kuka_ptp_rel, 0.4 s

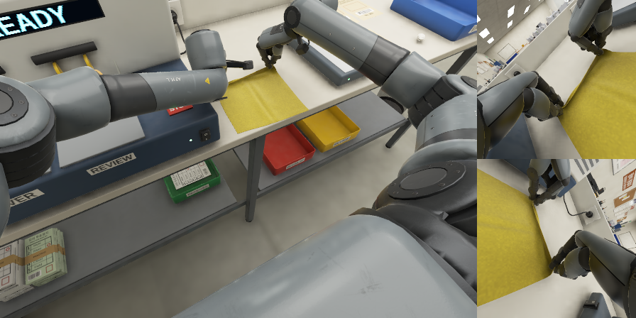R joints 31 69 -23 88 78 -57 -31, 654 -431 828, 16 -19 -97, 76 65 0, 0, tips 10 44 122, 23 44 122, 6 45 64, -14 42 57. L joints 98 2 -103 59 59 -40 79, 650 -258 828, 14 -8 -99, -89 42 -16, 0, tips 16 -39 124, 24 -52 125, 6 -49 124, -14 -43 56. Torso joints 530. Head -28 56. Camera 113 -34 1273, 49 -26 -83, -47 -88 0

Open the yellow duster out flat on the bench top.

R: PTP_REL {A1 0.31, A2 -0.27, A3 -0.17, A4 -0.39, A5 -0.10, A6 -0.07, A7 -0.12}
R: GRIP(0.5)
L: PTP_REL {A1 -0.27, A2 -0.57, A3 0.03, A4 -1.21, A5 0.53, A6 0.29, A7 -0.84}
L: GRIP(0.3)
